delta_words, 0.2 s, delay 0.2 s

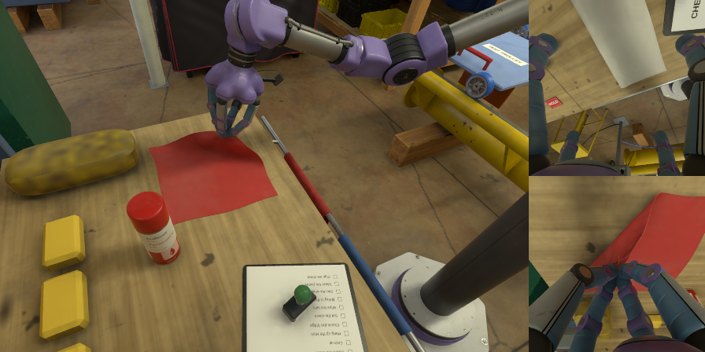R -83 510 604, -24 97 -10, -36 -18 -91, 0, tips 0 -11 180, 12 2 180, 1 9 183, -9 -1 181. L 270 439 -121, 8 99 -11, -66 13 74, 195, tips 0 110 179, 110 0 179, 0 -110 179, -110 0 179. Camera 616, 3 75 66, 100 -4 0

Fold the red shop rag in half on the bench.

R right 37 up 6 near 56 tipaway 0t500523484i467498477m499461474r534501474 L right 0 tipaway 0
